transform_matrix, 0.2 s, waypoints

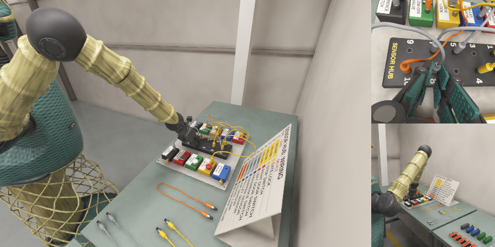R 827 -37 930, 43 39 -81, 66 -75 -2, 14. Base. Camera 750 -790 1510, 3 85 -52, 100 -7 -5
matrix: 0.619 0.656 0.432 0.827 0.526 -0.755 0.393 -0.037 0.584 -0.016 -0.812 0.930; gripper: 0.014
base: 0.000 0.000 0.000

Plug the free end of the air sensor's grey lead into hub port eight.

matrix: 0.619 0.656 0.431 0.826 0.531 -0.755 0.386 -0.038 0.578 -0.010 -0.816 0.930; gripper: 0.025
